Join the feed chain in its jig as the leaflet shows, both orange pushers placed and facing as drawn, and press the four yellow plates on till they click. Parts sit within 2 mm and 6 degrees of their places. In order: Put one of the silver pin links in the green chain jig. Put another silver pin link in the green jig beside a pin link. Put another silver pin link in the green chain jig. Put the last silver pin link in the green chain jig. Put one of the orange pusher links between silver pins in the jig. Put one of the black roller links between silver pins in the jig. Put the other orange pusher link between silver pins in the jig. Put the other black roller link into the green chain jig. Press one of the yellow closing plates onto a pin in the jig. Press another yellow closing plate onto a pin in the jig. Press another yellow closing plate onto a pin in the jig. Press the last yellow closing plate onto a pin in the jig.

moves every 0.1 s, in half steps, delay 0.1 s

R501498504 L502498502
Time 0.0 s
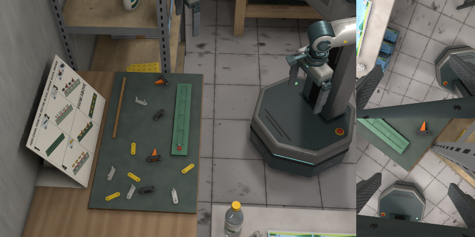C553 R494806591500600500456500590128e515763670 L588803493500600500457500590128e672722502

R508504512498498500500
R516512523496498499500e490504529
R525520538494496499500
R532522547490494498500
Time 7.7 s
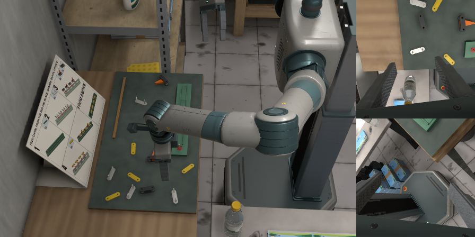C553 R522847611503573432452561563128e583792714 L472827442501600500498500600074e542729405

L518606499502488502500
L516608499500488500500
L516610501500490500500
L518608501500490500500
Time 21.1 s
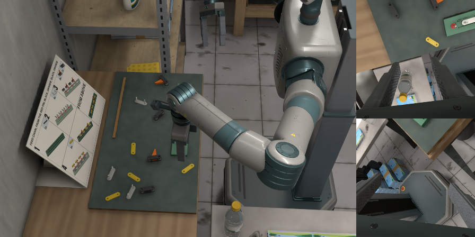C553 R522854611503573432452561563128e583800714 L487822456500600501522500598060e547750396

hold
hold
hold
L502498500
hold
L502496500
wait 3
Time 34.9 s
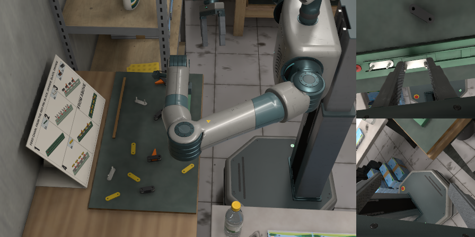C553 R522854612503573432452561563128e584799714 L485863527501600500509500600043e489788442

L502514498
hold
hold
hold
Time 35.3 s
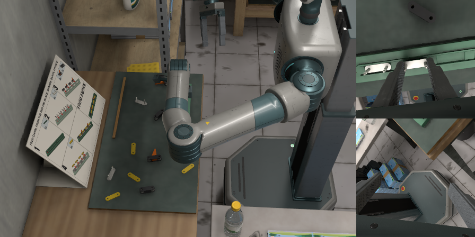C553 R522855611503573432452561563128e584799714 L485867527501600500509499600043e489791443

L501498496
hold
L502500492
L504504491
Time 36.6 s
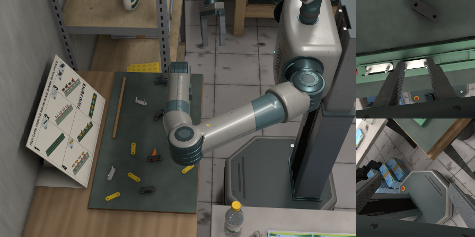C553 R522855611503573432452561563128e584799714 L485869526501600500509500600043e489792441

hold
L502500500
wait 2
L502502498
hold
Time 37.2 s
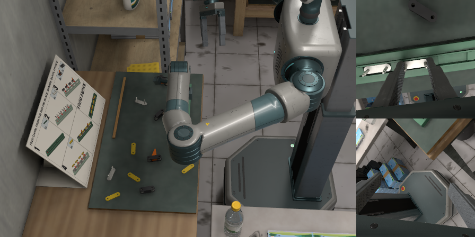C553 R522855611503573432452561563128e584799714 L485869526501600500509500600043e489792442

L502504498
hold
L502504498
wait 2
L503504496
L503504494
hold
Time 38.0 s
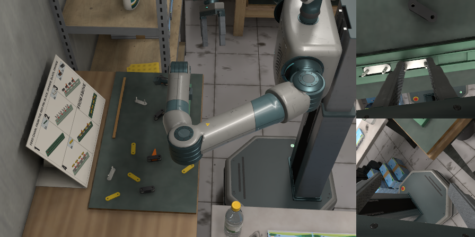C553 R522855611503573432452561563128e584799714 L485870527500600501509499600043e489792442

L505504493
hold
hold
hold
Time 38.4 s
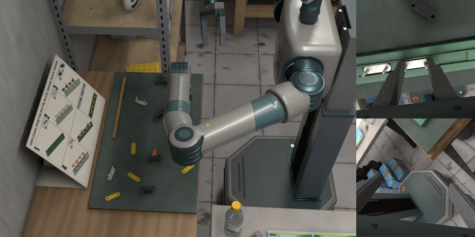C553 R522855612503573432452561563128e584799714 L486870526500600501509499600043e489792441

hold
L503504494496498501500
L501504494
hold
L503502496498500500500
hold
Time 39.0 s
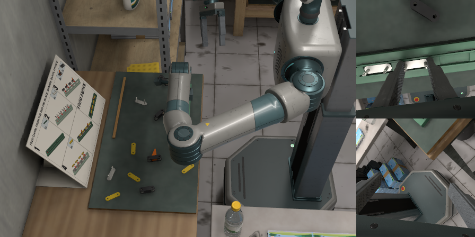C553 R522855611503573432452561563128e584799714 L485870526500600500508500600043e489792442

hold
L503502496500500500517
hold
hold
hold
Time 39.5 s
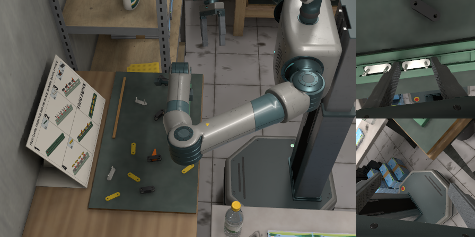C553 R522855611503573432452561563128e584799714 L486871526500600499508501600060e489793442

hold
hold
L501490496
L501480496
L500464498
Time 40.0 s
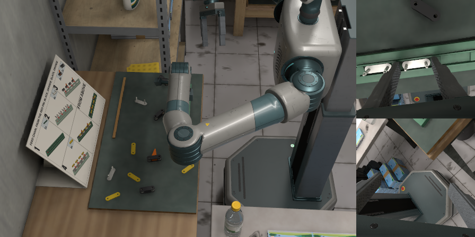C553 R522855611503573432452561563128e584799714 L486870525500600499508501600060e489792442

L496450497
L479440482500502500500
L458440463500504500500
L438458443500506500500
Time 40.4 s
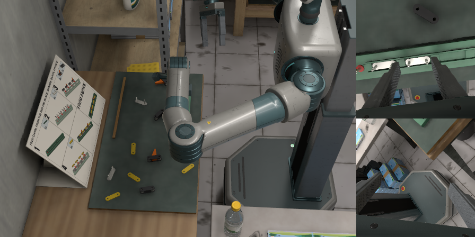C553 R522855612503573432452561563128e584799714 L483862524500600499509501600060e489788441

L427476433500508500500
L423492426500508500500
L421496424500508500500
L421500424500508500500
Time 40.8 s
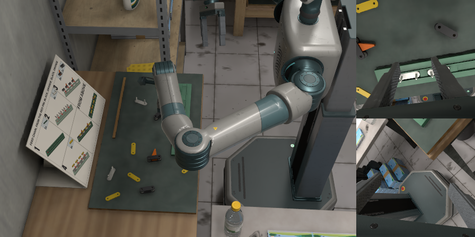C553 R522855611503573432452561563128e584799714 L471858513500600500513500599060e494785433

L421500426500510500500
L420502428500510502500
L420500429500510502500
L418498429500508502500
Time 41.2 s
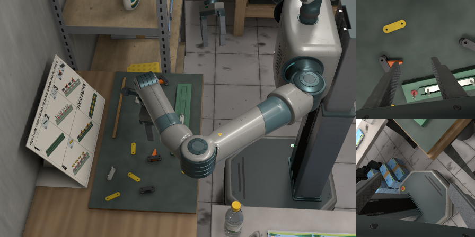C553 R522855611503573432452561563128e584799714 L457858501501600500519500598060e498786427

L416496427500508502500e505496493
L416496427500508502500
L418498427500510502500
L421500426500510502500
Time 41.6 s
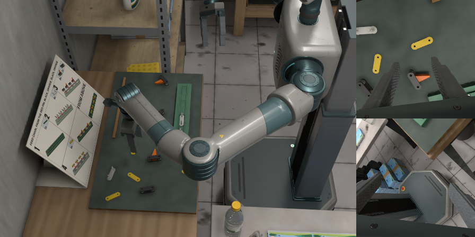C553 R522855611503573432452561563128e584799714 L442858488501600500524500597060e499786425

L423502426500510502500
L420502428500508502500
L422504432500508502500
L433512444
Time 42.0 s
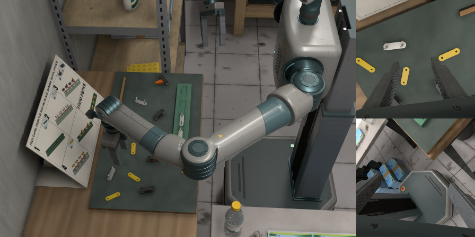C553 R522854611503573432452561563128e584799714 L428858475501600501530499596060e498787426

L449522460
L471524480
L487522491e491506513
hold
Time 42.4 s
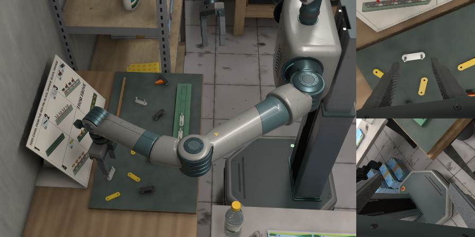C553 R522855611503573432452561563128e584799714 L419862469501600501531499595060e495790430

L502504498
hold
hold
hold
L500504498
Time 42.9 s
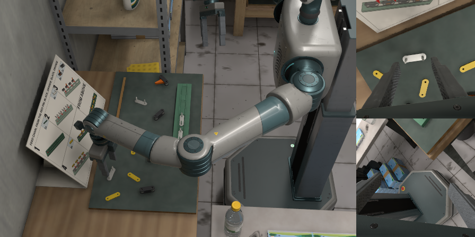C553 R522855611503573432452561563128e584799714 L419863469500600500531500595060e495789430

L501510496
L501522496
L501532496
L500540498
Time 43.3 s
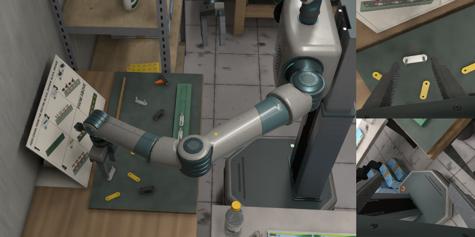C553 R522855611503573432452561563128e584799714 L419866468500600500531500595060e495791431

L500542498
L502534498
L502522498
L502510498
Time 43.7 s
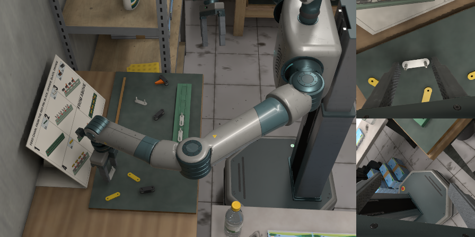C553 R522855611503573432452561563128e584799714 L419872468500600500531500595060e495794431

hold
hold
hold
L502498498500500500492
hold
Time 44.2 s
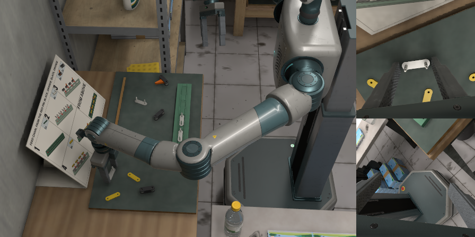C553 R522855611503573432452561563128e584799714 L419873468500600500531500595060e495795431

L502498498500500500492
hold
L502498500500500500492
hold
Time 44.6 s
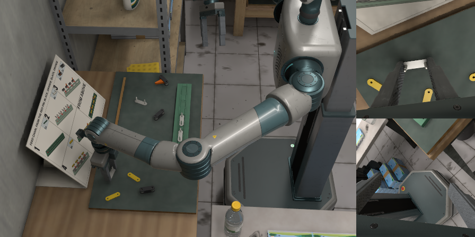C553 R522855611503573432452561563128e584799714 L419873468500600500531500595044e495795431

L502498500500500500492
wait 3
L502492498
L503482496
L501466496
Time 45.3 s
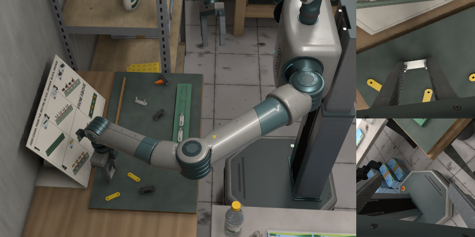C553 R522855611503573432452561563128e584799714 L419873468501600500531500595043e495795431

L502450498
L507434505
Re496506499 L515424515500498500500e500460498
L532434535500496500500
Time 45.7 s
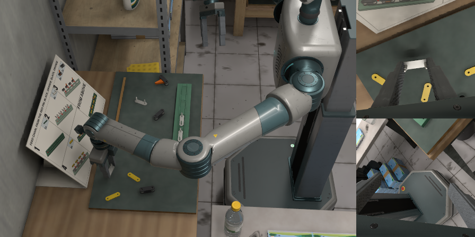C553 R522855611503573432452561563128e584799714 L419866468500600500531500595043e495792430

L549454552500494500500
L561478565500494500500
L562490571500494498500
L564498571500494498500
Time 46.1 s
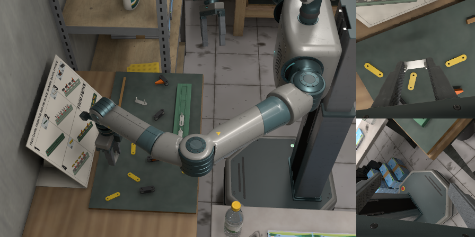C553 R522854611503573432452561563128e584799714 L426857476499600500528501596043e497787428

L566500570502492498500e497500504
L568502568e497498504
L568500568502494498500e497494506
L566498568500494498500
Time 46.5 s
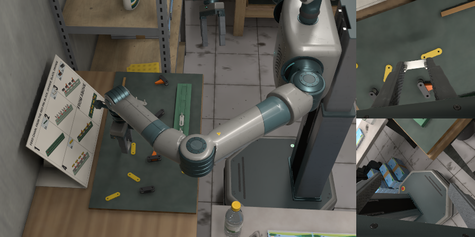C553 R522855611503573432452561563128e584799714 L436857488500600500524500597043e497786428

L566496570500492498500
L565496574500492500500
L567496574502492500500
L568496572502494500500
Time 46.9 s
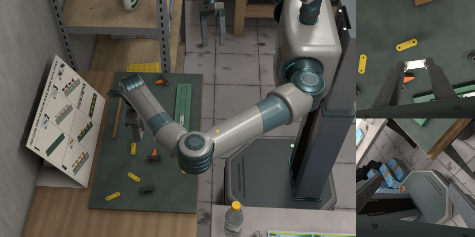C553 R522855611503573432452561563128e584799714 L448857501500600500520500598043e495786430

L568496570500494498500
L568498570500494498500
L566500570500492498500
L566502572e478496542
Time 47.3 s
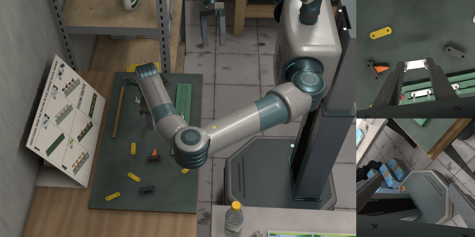C553 R522855611503573432452561563128e584799714 L459857513500600500516500599043e492786435

L568502572502492498500
L568502572500492500500
L568500572500492500500
L565500574
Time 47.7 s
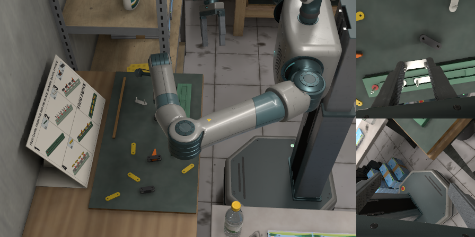C553 R522855611503573432452561563128e584799714 L470857526500600500511500599043e488785443

L565502574502496498500
L564510569
L561518563
L545530543
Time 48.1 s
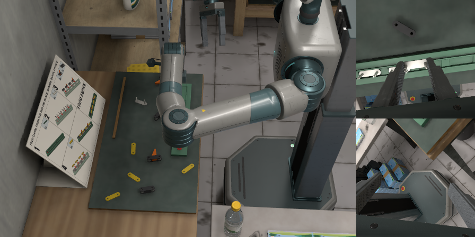C553 R522855612503573432452561563128e584799714 L481858539500600500509500600043e484786454

L526540523
L511538506
L504530499e499514504
L503520496
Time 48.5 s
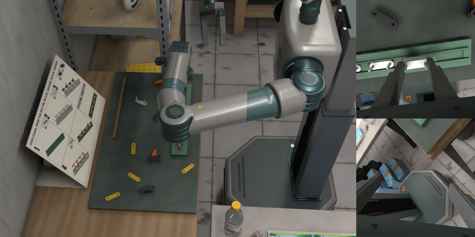C553 R522855612503573432452561563128e584799714 L487864545501600500509500600043e482790460

L501514496
L502510498
L502506498
L502504498
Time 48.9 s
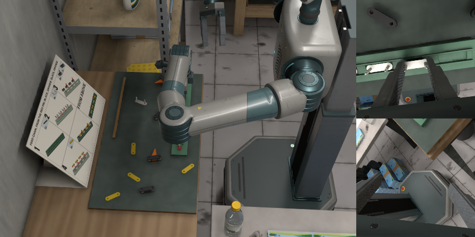C553 R522855611503573432452561563128e584799714 L487868545501600500509500600043e482791460

hold
hold
L502498498
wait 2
L500500498
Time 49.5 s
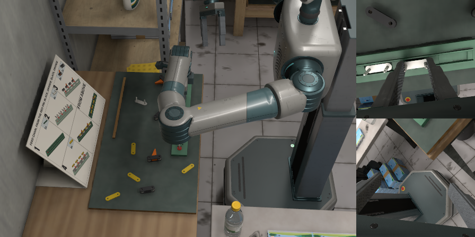C553 R522855611503573432452561563128e584799714 L487868545501600500509500600043e482792460

L500504498
L500506498
L500504498
L500504498
hold
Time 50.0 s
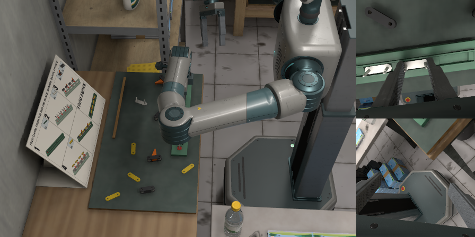C553 R522855611503573432452561563128e584800714 L487869545501600500509500600043e482792461

L503504496
hold
hold
L502500498
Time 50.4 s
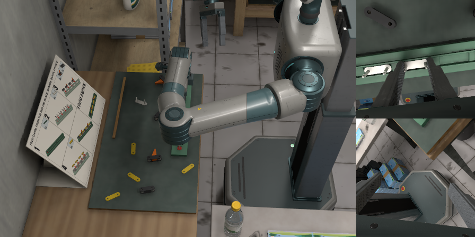C553 R522855611503573432452561563128e584800714 L487870545500600500509500600043e482793460

hold
hold
L502498498500500500517
hold
hold
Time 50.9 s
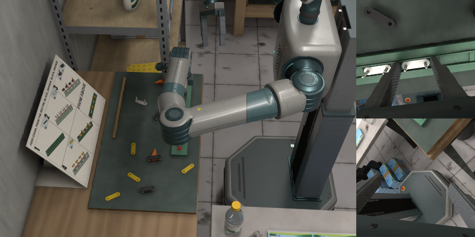C553 R522855611503573432452561563128e584800714 L487870545501600500509500600060e482793460

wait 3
L502494498
L502488498
L502478498
L503468496500498502500
L501454496500492502500
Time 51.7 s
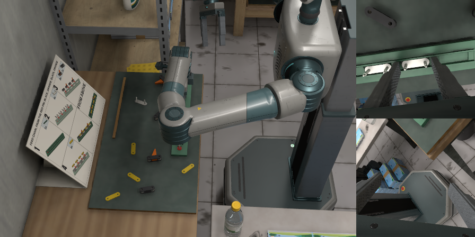C553 R522855611503573432452561563128e584799714 L487868545501600500509500600060e482791460

L495444495500482500500
L482448501500470500500
L466460506500460500500
L453478511500456500500
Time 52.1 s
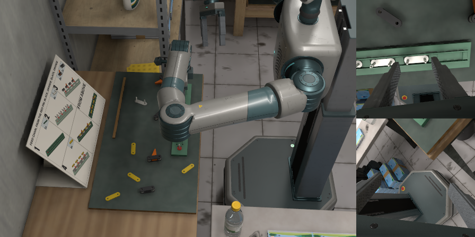C553 R522855611503573432452561563128e584799714 L486861545500600500500500600060e482787460

L445492512500454500500
L443500511500454500500
L441500511500454500500
L440498513500454500500
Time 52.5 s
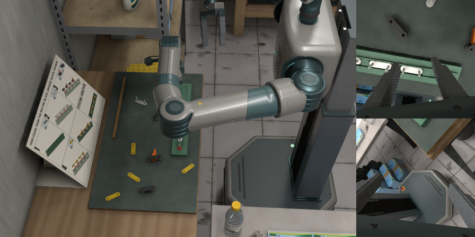C553 R522855612503573432452561563128e584800714 L477858547500600500473500596060e482786462

L440496513502454502500e495494526
L438496513502454502500
L437496510502452502500
L439498511500452502500
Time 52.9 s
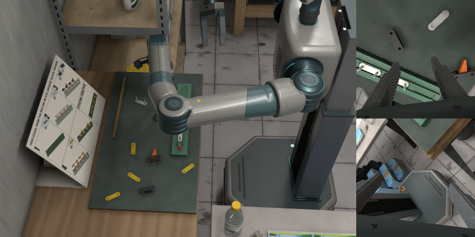C553 R522855611503573432452561563128e584800714 L466858549500600500447500585060e481786466

L441500511500454502500
L443500511500454502500
L443500511502454502500
L442502507502454502500
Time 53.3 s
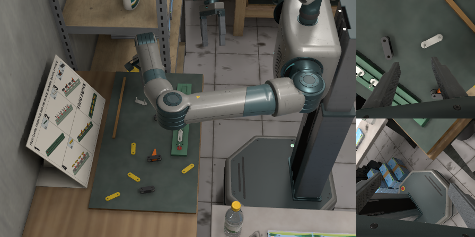C553 R522855611503573432452561563128e584800714 L455858552500600500426500567060e480786471

L444506503500458502500
L459516502500470500500
L475524501
L490524500
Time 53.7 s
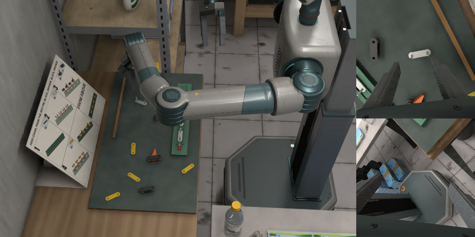C553 R522855611503573432452561563128e584800714 L446859553500600500411500546060e480787475

L496516499
L500508498
hold
L502500498
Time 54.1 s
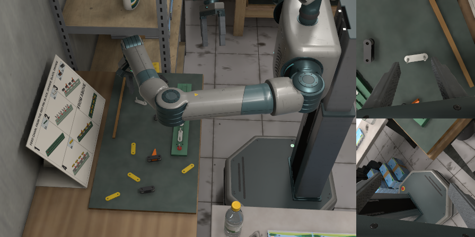C553 R522855611503573432452561563128e584800714 L444863553500600500410500544060e479790476

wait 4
L503498496
hold
hold
L502502498
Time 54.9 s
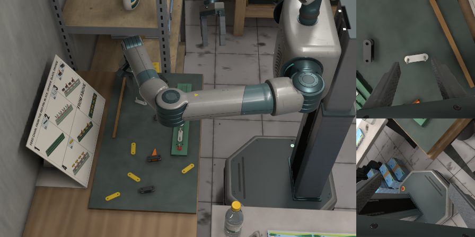C553 R522855611503573432452561563128e584800714 L444863553500600500410500544060e479790476

L502508498
L502520498
L503532496
L503538496500498500500
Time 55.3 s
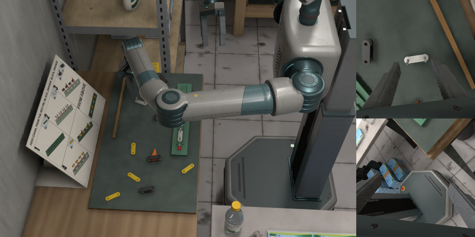C553 R522855612503573432452561563128e584800714 L444866553500600500410500544060e479791476

L502538498
L502530498
L502522500
hold
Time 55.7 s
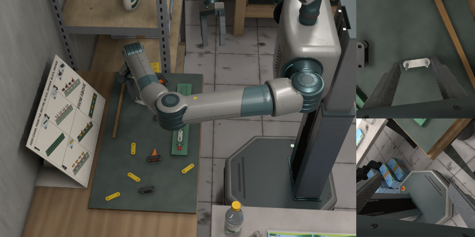C553 R522855611503573432452561563128e584800714 L444872553500600500410500543060e479795476

hold
hold
L503498496500500500492
hold
L502498498500500500492
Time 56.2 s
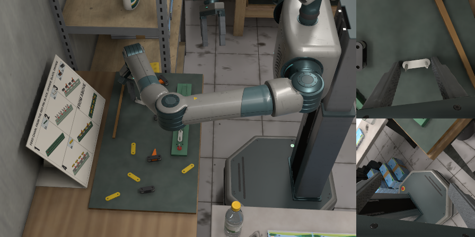C553 R522855611503573432452561563128e584800714 L444873553500600500410500543056e479796476

L502498498500500502492
L502498498500500502492
L502498498502500500492
hold
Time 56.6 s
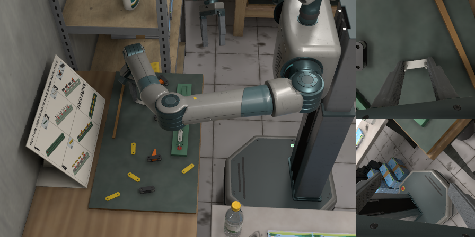C553 R522855611503573432452561563128e584800714 L444873553500600500410500543043e480796476

L500498498500500500492
hold
hold
hold
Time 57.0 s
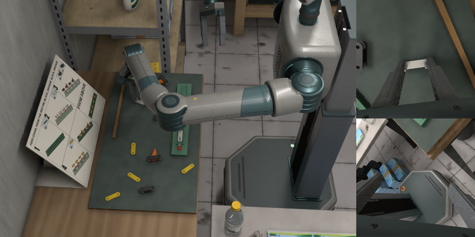C553 R522855611503573432452561563128e584800714 L444873553500600500410500543043e479796476

L502494498
L502488498
L502476498
L505464497502502500500
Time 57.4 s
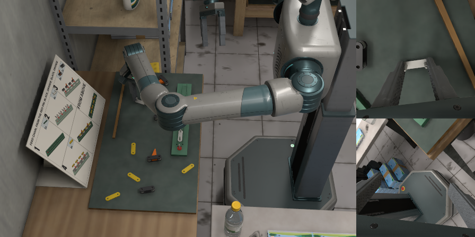C553 R522855611503573432452561563128e584800714 L444873553500600500410500543043e479796476

L505450497502510500500
L505442497500520500500e498466500
L510440500500532500500e499462504
L522444504500540500500
